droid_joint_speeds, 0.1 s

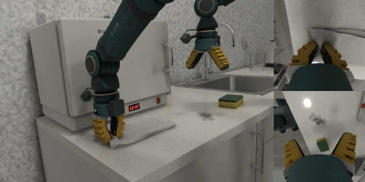R joints -14 45 7 84 -28 61 -53, 600 -24 158, 1 0 -100, 100 -3 1, 87. L joints 11 56 -6 68 -18 53 -3, 665 324 17, 0 -1 -100, 1 -100 1, 6. Torso joints 157. Camera 170 618 244, 77 -61 -19, -63 -77 -7

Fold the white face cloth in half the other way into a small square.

[0.01, -0.03, 0.00, 0.04, 0.00, -0.02, 0.00, 0.00, -0.13, -0.22, -0.01, 0.14, 0.00, 0.11, 0.07, 0.92, 0.000]
